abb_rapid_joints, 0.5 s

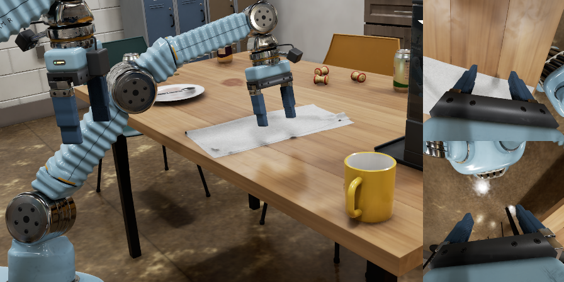R joints -60 18 -5 64 -11 114 51, 313 13 207, 0 0 -100, 0 100 0, 94. L joints -1 32 -39 41 15 99 104, 560 438 75, 16 -15 -98, -73 -69 -1, 70. Torso joints 238. Camera 680 -667 439, -23 91 -35, 97 21 -8
T_ROB_R: MoveAbsJ [-59.6,18.0,-5.2,64.4,-10.9,113.9,51.5], vmax, fine, tool0;
T_ROB_R: g_MoveTo 94.0;
T_ROB_L: MoveAbsJ [-1.1,31.5,-39.5,40.5,14.8,99.2,104.4], vmax, fine, tool0;
T_ROB_L: g_MoveTo 69.8;
Set_torso [238.4];

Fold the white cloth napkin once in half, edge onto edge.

T_ROB_R: MoveAbsJ [-59.6,17.9,-5.2,64.4,-10.9,113.9,51.5], vmax, fine, tool0;
T_ROB_L: MoveAbsJ [19.4,30.3,-29.6,47.2,40.9,87.3,95.0], vmax, fine, tool0;
T_ROB_L: g_MoveTo 26.0;
